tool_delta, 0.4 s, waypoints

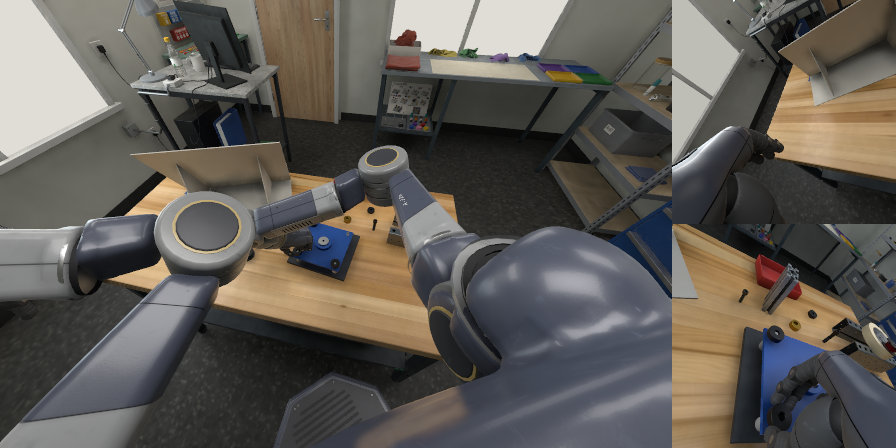R -115 572 384, 0 100 0, 70 0 71, 21, tips 16 26 124, 24 61 125, 6 64 125, -10 40 61, -21 40 55. L -453 318 162, 0 100 0, 50 0 -86, 96, tips 15 12 123, 21 -106 124, 4 -106 125, -13 -107 122, -28 -104 102. Base. Head -30 50. Camera 1438, 0 76 65, 100 0 0

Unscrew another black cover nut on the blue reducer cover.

R501501500500500400485t500516496i499492498m500492497r500501496l500501497 L500500500500500500500 B500500500
